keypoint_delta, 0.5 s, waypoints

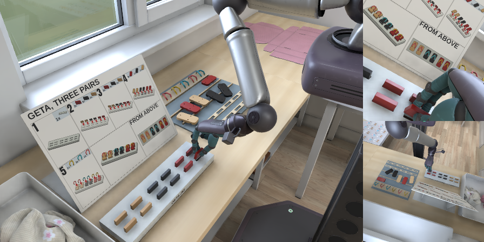R 56 646 685, -26 97 2, -76 -22 61, 3, tips 15 37 125, 24 55 126, 6 56 125, -10 42 56, -22 42 51. Base. Camera 703, 0 61 79, 100 0 0

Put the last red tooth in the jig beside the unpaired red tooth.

R506508495493499512501500508t502514496i498493497m499495498r500499501l500500500
